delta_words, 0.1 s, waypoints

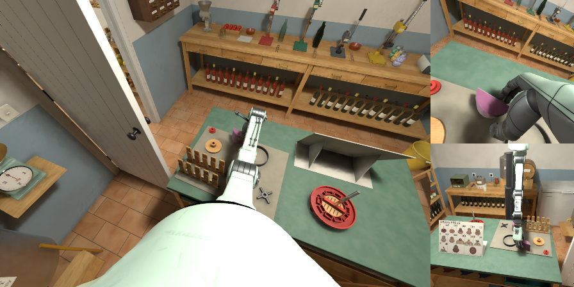R 174 810 660, -33 93 -13, 54 30 78, 61, tips 19 16 149, 30 96 150, 8 96 150, -13 48 80. Base. Camera 895, 0 80 59, 100 0 0

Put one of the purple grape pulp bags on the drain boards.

R right 0 tipright 1 close 11t500506500i500494500m500494500r500500500 B501500500
